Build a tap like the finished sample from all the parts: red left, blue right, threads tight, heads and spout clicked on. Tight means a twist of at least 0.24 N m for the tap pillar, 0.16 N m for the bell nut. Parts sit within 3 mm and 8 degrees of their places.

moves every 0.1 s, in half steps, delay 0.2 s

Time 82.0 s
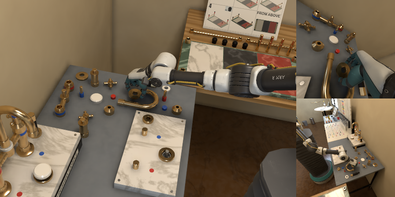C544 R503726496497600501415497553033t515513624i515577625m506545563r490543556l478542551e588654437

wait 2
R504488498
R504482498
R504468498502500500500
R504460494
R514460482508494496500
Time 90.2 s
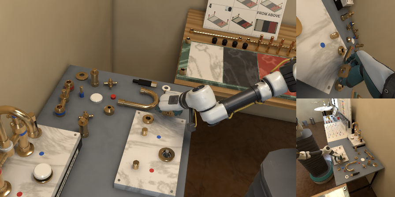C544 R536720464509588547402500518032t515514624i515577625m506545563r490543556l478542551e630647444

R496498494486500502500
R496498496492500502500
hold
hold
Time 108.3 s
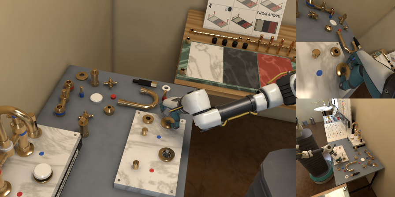C544 R536724456500600501450499587028t516517610i516576611m506544566r490542559l479541553e628657437

Rt500502499r500500499
Rt500502500i500498500r501500500
Rt500501500i500498500r500500499
Rt501500500i499500500r500500501
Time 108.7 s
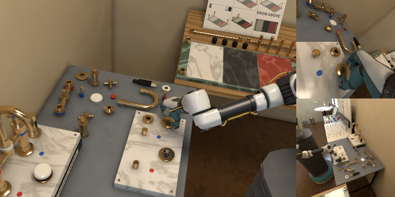C544 R536724456500600501450499587024t516520606i517574608m506544574r490540566l479539559e628657437

R498496498t500501500i500498499m500500499r499500500
R498494498i500501500m500499500
R498490498m500500501
R498484496m500500501
R498480498t500499500
R500478498
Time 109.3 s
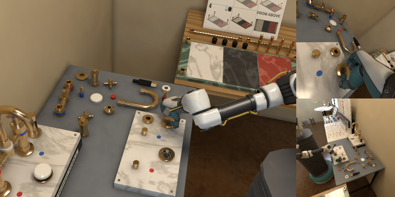C544 R536723456500600501450499587022t516521606i517573607m506543574r490540566l479539559e628656437

R502482500
R500486498
hold
R498494498
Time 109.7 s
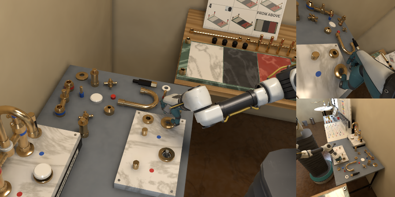C544 R536720456500600501450499587023t516521606i517573608m506543575r490540566l479539559e628653441

hold
hold
R500498498
hold
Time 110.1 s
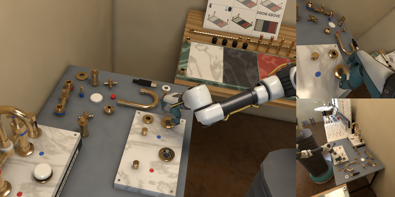C544 R536719456500600501450499587023t516520606i517573608m506543575r490540566l479539559e628652441

Rt501499503i499503506
Rt502490513i498513514
Rt499479517i498525516
Rt497473513i500530508
Rt498477505i501517502
Rt500488500
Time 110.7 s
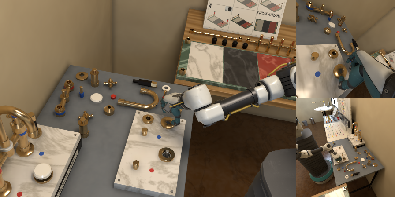C544 R536719456500600501450499587039t517511618i514587622m506543575r490540566l479539559e628651442

Ri500501500
Rt500498499
Ri500500501
Ri500500501
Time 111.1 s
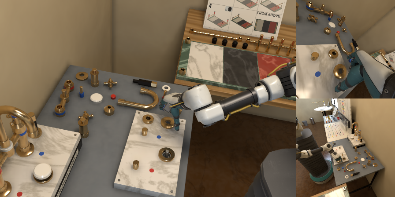C544 R536719456500600501450499587070t515490623i515605624m506543575r490540566l479539559e628651442

hold
hold
Ri500501500
Rt500516502i500484502
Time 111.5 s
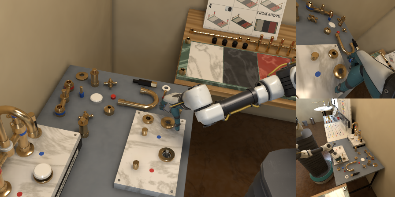C544 R536719456500600501450499587071t515488623i515605624m506543575r490540566l479539559e628651442

Rt500518502i500481502
Rt500517501i500485501
Rt500503500i500499500
Rt500509500i500493500m500500498r500500499l500500499
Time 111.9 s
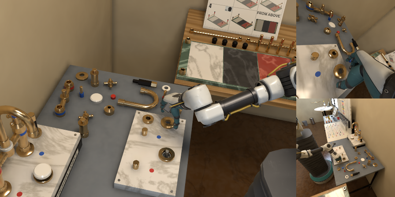C544 R536719456500600501450499587049t515502625i515590626m506543575r490540566l479539559e628651442

Rt500502500i500497500m500500499r501500500l500500501
hold
Rm500500501r500500501l500500501
Ri500501500
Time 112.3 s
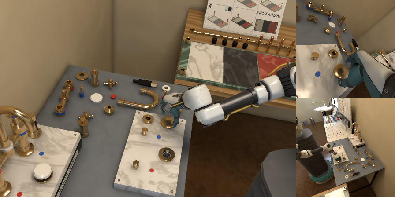C544 R536719456500600501450499587040t515509625i515585626m506543574r490540566l479539560e628651442

R500500498
R500502498
R500504496
R498506496
R498508498
R496510498
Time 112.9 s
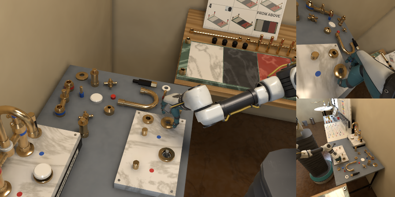C544 R537720456500600501450499587042t515508624i515586626m506544574r490540566l479539560e628652441

R498508498
R498506498
R498504498
R498504498
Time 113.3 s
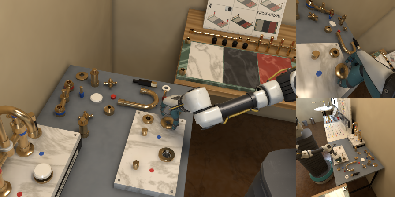C544 R536722455500600501450499587042t515508624i515586626m506544574r490540566l479539560e628655438

hold
hold
hold
R498498498
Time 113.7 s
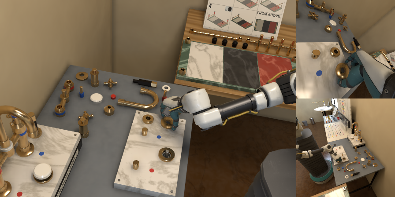C544 R536723456500600501450499587042t515508624i515586626m506544574r490540566l479539560e628656437

R498500498
hold
R498502496
hold
R498502498
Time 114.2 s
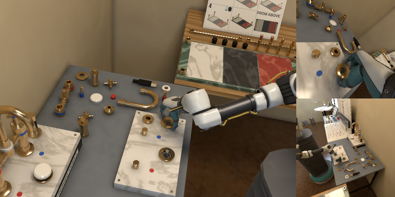C544 R536723456500600501450499587042t515508624i515586626m506544574r490540566l479539560e628656437

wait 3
R500500498
R502502498
hold
R500504500
Rt499499500
hold
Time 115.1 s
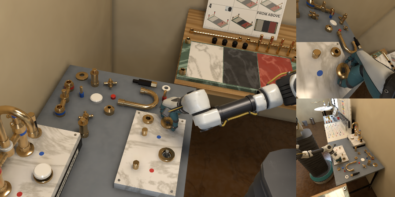C544 R536724455500600500450500587042t515508624i515586626m506544574r490540566l479539560e628657437

hold
Rt500512500i500489500
Ri500488500
hold
Rt500510500i500495500
Rt500502500l500500499
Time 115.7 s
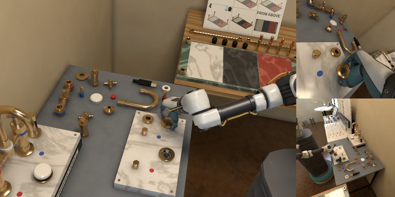C544 R536724455500600500450500587036t515511625i515580626m506544574r490540566l479539560e628657437

Rt500507499i501491498m500500497r500500498l500500498
Rt501512499i502486498r500500497l501500497
Rt501513499m500500497
Rt501515498i502487498m500500497r500500497l501501497
R502502498m500500497r500500497
hold
